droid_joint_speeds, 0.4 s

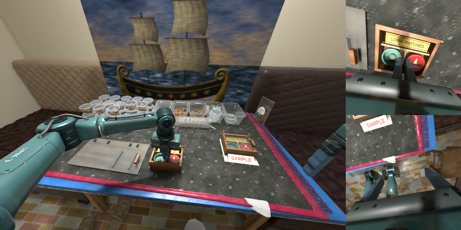R joints 89 79 -63 124 -75 111 -132, 327 -336 236, 0 0 -100, 0 -100 0, 110. L joints 77 29 -86 97 78 -90 68, 456 93 47, 0 1 -100, 0 -100 -1, 7. Torso joints 255. Base. Camera 117 13 497, 82 13 -55, 15 -99 0

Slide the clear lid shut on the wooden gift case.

[0.00, 0.00, 0.00, 0.00, 0.00, 0.00, 0.00, 0.00, 0.08, 0.08, 0.07, 0.09, 0.09, -0.10, -0.01, 0.92, 0.000, 0.000, 0.000, 0.000]
